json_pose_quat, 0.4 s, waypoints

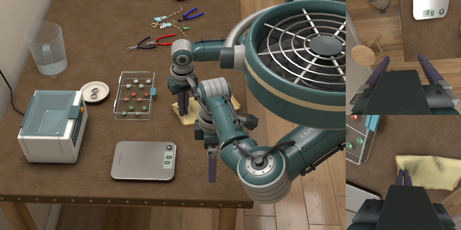R 378 -181 15, 1 1 -100, -90 -43 -1, 2. L 291 129 161, 0 0 -100, 0 -100 0, 80. Camera 304 817 1046, 7 -69 -72, -100 -6 -4
{"right": {"position": [0.378, -0.181, 0.015], "rotation": [0.007, -0.846, 0.534, -0.002], "gripper": 0.002}, "left": {"position": [0.291, 0.129, 0.161], "rotation": [0.000, 1.000, 0.000, 0.000], "gripper": 0.080}}

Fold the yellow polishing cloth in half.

{"right": {"position": [0.373, -0.183, 0.032], "rotation": [0.119, -0.837, 0.529, -0.074], "gripper": 0.004}, "left": {"position": [0.290, 0.129, 0.161]}}
